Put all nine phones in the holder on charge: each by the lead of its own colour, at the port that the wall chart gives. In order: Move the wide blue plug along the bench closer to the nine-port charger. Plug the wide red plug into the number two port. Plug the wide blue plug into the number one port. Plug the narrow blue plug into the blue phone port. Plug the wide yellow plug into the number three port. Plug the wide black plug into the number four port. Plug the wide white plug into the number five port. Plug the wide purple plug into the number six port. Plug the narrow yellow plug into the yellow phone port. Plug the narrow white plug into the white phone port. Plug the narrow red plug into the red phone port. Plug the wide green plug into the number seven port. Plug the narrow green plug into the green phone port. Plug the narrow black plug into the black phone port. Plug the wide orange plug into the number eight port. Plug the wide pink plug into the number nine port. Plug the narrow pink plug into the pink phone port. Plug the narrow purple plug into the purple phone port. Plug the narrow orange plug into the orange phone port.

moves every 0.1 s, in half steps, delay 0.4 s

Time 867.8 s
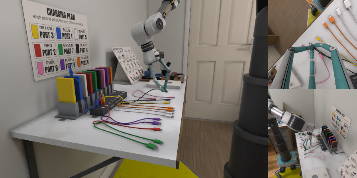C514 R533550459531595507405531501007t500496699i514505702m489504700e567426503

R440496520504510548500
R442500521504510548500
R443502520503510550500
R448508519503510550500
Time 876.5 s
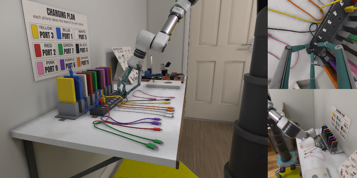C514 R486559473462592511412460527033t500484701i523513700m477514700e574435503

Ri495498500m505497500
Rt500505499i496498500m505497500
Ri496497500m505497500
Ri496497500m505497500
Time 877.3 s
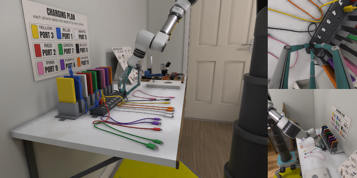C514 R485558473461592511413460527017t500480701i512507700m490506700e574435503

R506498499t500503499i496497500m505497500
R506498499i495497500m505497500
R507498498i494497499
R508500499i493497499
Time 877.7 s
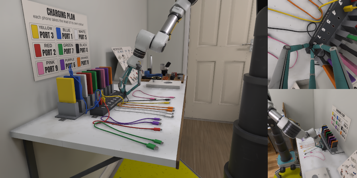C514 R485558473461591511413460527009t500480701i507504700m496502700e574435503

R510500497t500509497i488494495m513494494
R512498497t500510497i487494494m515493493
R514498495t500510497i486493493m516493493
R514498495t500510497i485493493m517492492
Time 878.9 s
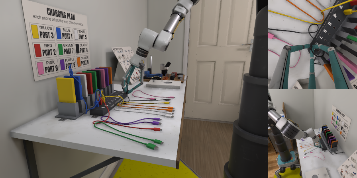C514 R489557472461591512413459527003t500484699i505501700m497500701e578434504

R506478492501488498500t500519494i473486486m528485485
R508458486503474500500t500520493i472485485m530484484
R507448480504462498500i471485484m531483483
R504452475504456498500t500522492i469484483m532483482
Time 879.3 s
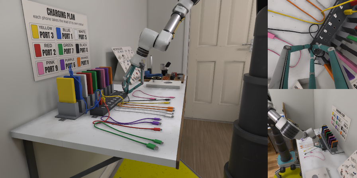C514 R489557472461591512413459527002t500485698i504501700m497500701e578434504

R492466471504452498500t500523491i468483482m533482480e498476506
R484480471506452499500i467482481m534481480e484480501
R480488470506452499500t500524490i466482480m536481478e480488497
R477492470506452499500t500525490i465481479m537480478e476494495
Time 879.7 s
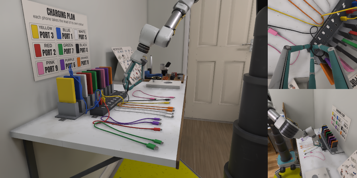C514 R490550470460591507409460512002t500485698i504501700m497500701e580429507

R476496469504452498500t500526489i464480478m538479476
R474496468503452500500t500527489i462480477m539478475e463492490
R474496468504452498500t500528489i461479476m540478474e463490490
R476496469504452498500t500529488i460478475m541477473
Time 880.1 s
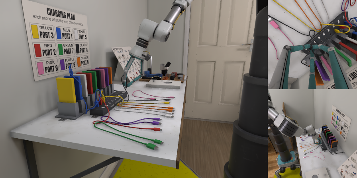C514 R487546464460592498409460485001t500486698i504501700m498501700e578426507

R474496468506450499500i459477474m542476472e458492486
R476496469506450499500t500531487i458477473m543476471e456492485
R475496466506452499500t500532486i457476471m544475469e458496483
R474496468504452498500i456476470m546474468e450490480
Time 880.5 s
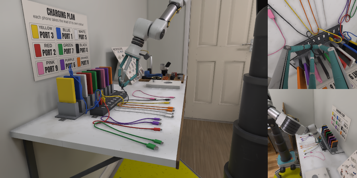C514 R482545457463592488419462456001t500486698i504501700m498501700e573425505

R472502467504452498500t500533485i455475469m547474467e439484475
R470506470506452499500t500534484i454474468m548473466e439488472
R469512472506454499500t500535484i453474467m548473465e441498468
R472516474506458499500t500536483i452473465m549472463
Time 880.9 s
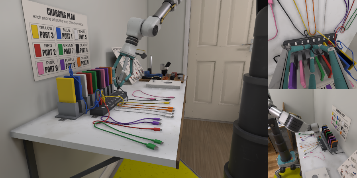C514 R478544452468593482433464435001t500487698i504501700m498501700e566424503

R474520475504462498500i451473465m550471463
R473524480503464500500
R472526481503466500500
R473526482503470500500
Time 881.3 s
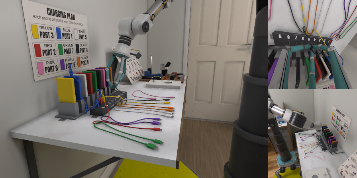C514 R472546446475594476456467417000t500487697i504501700m498501700e557423498

R482518487503480500500
hold
hold
hold
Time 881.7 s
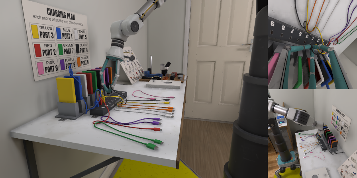C514 R467550442481594472474468409000t500487697i504502700m498501700e548424492

hold
hold
hold
R504500501
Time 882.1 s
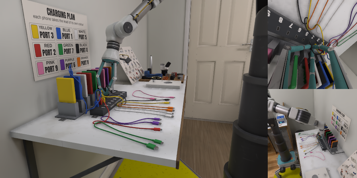C514 R466551441482595472478469408000t500487697i504502700m498501700e546425491

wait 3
R503504502500498497500
R504508505498498496500
R502512504498500493500
R503512502
R503508502498500496500
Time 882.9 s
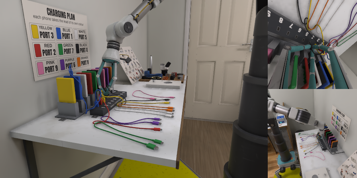C514 R466551442483595472478469408000t500487697i504502700m498501700e546425491

R504504501
hold
hold
R502504501
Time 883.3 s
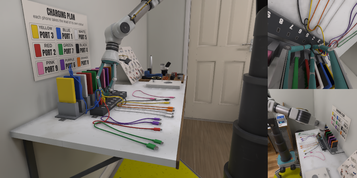C514 R466553442486595471477468408000t500487697i504502700m498501700e545426489

R502508501
R502510501
R503510500
R504508501
hold
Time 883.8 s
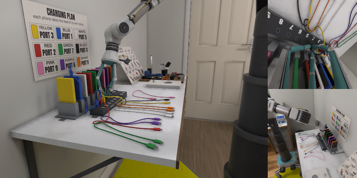C514 R466553442486595471477468408000t500487697i504502700m498501700e545427489

hold
R505508504
hold
R506510505
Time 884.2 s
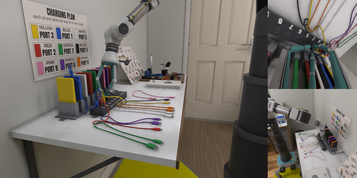C514 R466554442486595471477468408000t500488697i504502700m498502700e545428489

hold
hold
hold
R505512504
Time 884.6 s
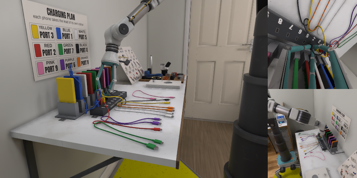C514 R466554442486595471477468408000t500488697i504502700m498502700e545428489

R505514504
R506516502
hold
R508514503
hold
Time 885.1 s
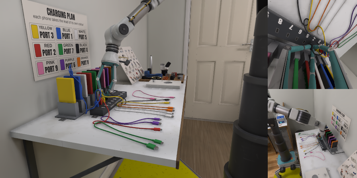C514 R466555442486595471477468408000t500488696i504502700m498502700e545428489

R506512505501500498500m550470462
hold
hold
R508514503
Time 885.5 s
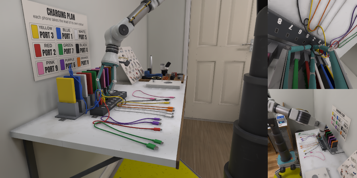C514 R466555442486595471477468408000t500489696i504503700m498503701e545429488

R508516503
R508518503
R508518503
hold
hold
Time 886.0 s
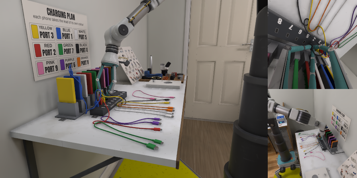C514 R466555442486595471477468408000t500490696i504503700m498503701e544429488

R508516503501494496500
R506514505499488494500e483508482
R506512505497486490500
R505510506496488492500
R508510506496498499500
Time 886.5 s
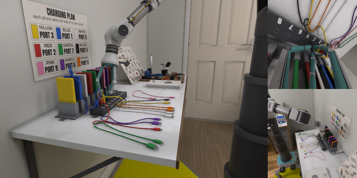C514 R466556442486595471477468408000t500490695i504503700m498503701e544429488

R514512505498510509500
R518512503505520514500
R517510498510522513500
R512510497511520506500e505504504
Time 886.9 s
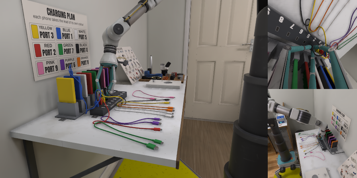C514 R466556442492594468482467407000t500490695i503504700m498503701e542430486

R507510498510514497500e499516494
R503510502503504492500e490516487
R504510505499492492500
R504510505495488494500
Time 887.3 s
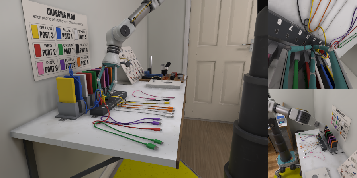C514 R466556442482594472475468408000t500490695i504504700m498503701e546427490

R506510505494488498500
hold
hold
hold
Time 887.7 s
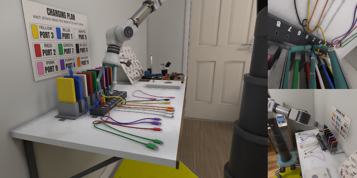C514 R466556442485595473474470408000t500490695i504503700m498503701e545429489

hold
R506512505501496496500
R504514505499494494500
R502516507496492492500
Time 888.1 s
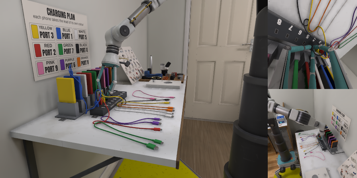C514 R466556442485595471477468408000t500490695i504503700m498503701e545429489

R504518505495494494500
R508518506497498500500
R512516504501504506500t500532486
R515514504506510509500
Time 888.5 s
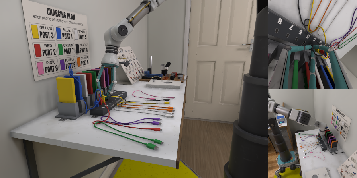C514 R466556442489595469479468408000t500490695i503504700m498503701e544430488

R513512500508514509500
R512512497509514504500e506508502
R510512497507510498500e499514494
R507512500502502494500
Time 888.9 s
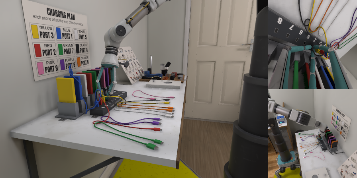C514 R466557442486594470479467408000t500491695i503504700m498503701e545431488

R506512502498496493500
R508512503496492495500
R508512503497492498500
hold
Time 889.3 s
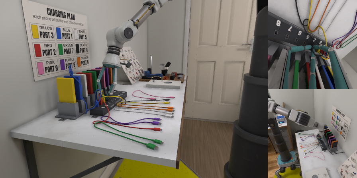C514 R466557442484595474474470408000t500490695i504504700m498503701e546431489

R508512503498498499500
hold
hold
R509512502
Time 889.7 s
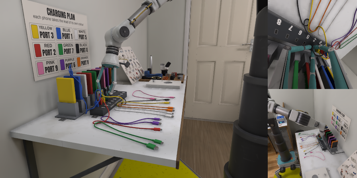C514 R466557442486595471477469408000t500490695i503504700m498503701e546431489

hold
R509514502
R509516502
R509518502
R509520502
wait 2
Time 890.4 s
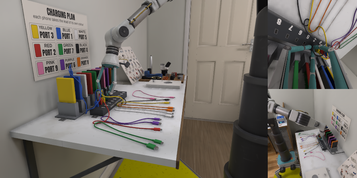C514 R466557442486595471477468408000t500491695i503504700m498503701e546431488

R507514500
R507510500
R506506502
R506502502
R504498501
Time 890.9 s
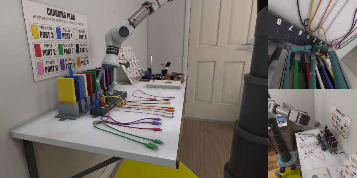C514 R466557442485595471477468408000t500491695i503504700m498503701e546432488

R503496502
R503496502
R503496502
Ri452471464
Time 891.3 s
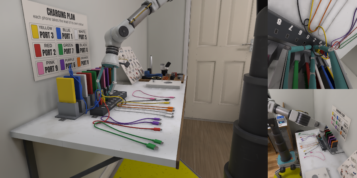C514 R466557442486595471477468408000t500490695i503503700m498503701e546431489

Rt500533485
hold
hold
R503500502
R503502502
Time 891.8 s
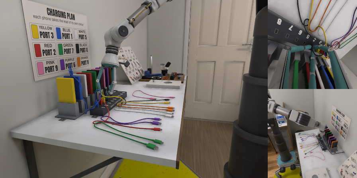C514 R466557442486595471477468408000t500490695i503503700m498503701e546431489

R503504502
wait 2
Rt500504498i478486487m525484484
Rt500490500i512505499m490504498
Rt500487500
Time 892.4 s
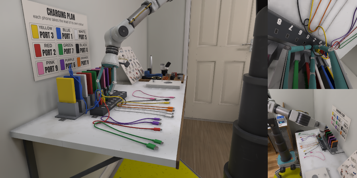C514 R466557442486595471477468408000t500490695i503503700m498503701e546431489

Rt500489500m488506500
Rt500500501i505503501m485507501
Rt500505502m493503501
Rt500503502m500501500
Rt500499502m504498500
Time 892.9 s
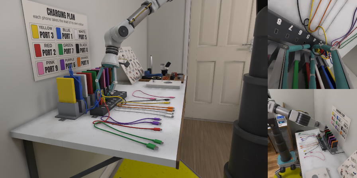C514 R466557442486595471477469408022t500477695i514508699m488507699e546432489

Rt500498502
R503500500t500498502
Rt500497502
Rt500496502
